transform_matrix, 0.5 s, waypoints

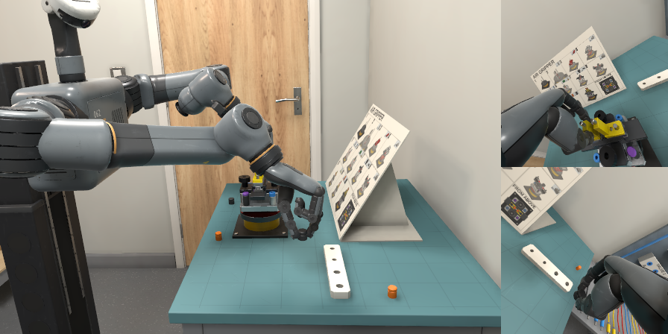R 603 -307 130, 0 -18 -98, 100 0 0, 2, tips 16 33 123, 25 59 125, 6 45 64, -14 43 56. L 503 11 184, 2 2 -100, -96 -29 -2, 4, tips 17 -31 123, 25 -59 124, 6 -45 63, -14 -43 56. Base. Camera 584 -1019 467, -10 95 -28, 99 8 -6
right matrix: 0.000 1.000 0.004 0.603 0.984 0.001 -0.178 -0.307 -0.178 0.004 -0.984 0.130; gripper: 0.002; thumb: 0.016 0.033 0.123; index: 0.025 0.059 0.125; middle: 0.006 0.045 0.064; ring: -0.014 0.043 0.056
left matrix: 0.295 -0.955 0.019 0.503 -0.955 -0.295 0.020 0.011 -0.013 -0.024 -1.000 0.184; gripper: 0.004; thumb: 0.017 -0.031 0.123; index: 0.025 -0.059 0.124; middle: 0.006 -0.045 0.063; ring: -0.014 -0.043 0.056
base: 0.000 0.000 0.000

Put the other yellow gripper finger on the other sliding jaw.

right gripper: 0.000; thumb: 0.022 0.053 0.116; index: 0.023 0.040 0.116; ring: -0.013 0.043 0.056
left matrix: 0.296 -0.955 0.019 0.503 -0.955 -0.295 0.020 0.011 -0.013 -0.024 -1.000 0.178; gripper: 0.005; thumb: 0.017 -0.030 0.123; index: 0.025 -0.060 0.125; ring: -0.013 -0.043 0.057
